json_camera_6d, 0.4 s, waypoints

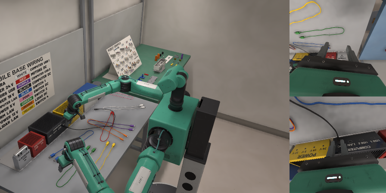R -508 178 1698, -37 71 59, -39 46 -80, 18. L -390 347 1274, -38 60 70, -67 35 -66, 60. Base. Camera 1178, 9 -84 -53
{"right": {"position": [-0.508, 0.178, 1.698], "rotation": [0.844, 0.526, -0.104, -0.386, 0.462, -0.799], "gripper": 0.018}, "left": {"position": [-0.390, 0.347, 1.274], "rotation": [0.640, 0.720, -0.267, -0.665, 0.346, -0.662], "gripper": 0.060}, "base": [0.000, 0.000, 0.000]}

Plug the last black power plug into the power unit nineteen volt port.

{"right": {"position": [-0.445, 0.129, 1.781], "rotation": [0.890, 0.448, 0.088, -0.174, 0.510, -0.842], "gripper": 0.023}, "left": {"position": [-0.389, 0.346, 1.274], "rotation": [0.640, 0.721, -0.267, -0.665, 0.346, -0.662], "gripper": 0.060}, "base": [0.000, 0.000, 0.000]}
